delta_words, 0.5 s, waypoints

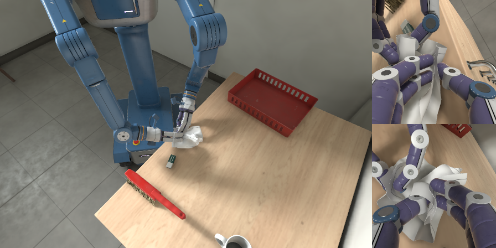R -40 746 501, 91 40 15, 39 -65 -65, 0, tips 0 -7 146, 12 3 147, -12 6 147. L -40 770 551, -28 57 -77, -44 63 64, 0, tips 0 9 147, 12 -8 148, -12 -7 148. Camera 799, -1 80 61, 100 2 0

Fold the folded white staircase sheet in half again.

R right 0 tipaway 0 open 1t500517491i500486494m500487494 L right 2 up 6 away 6 tipaway 1 open 40t500521499i500480499m500479498
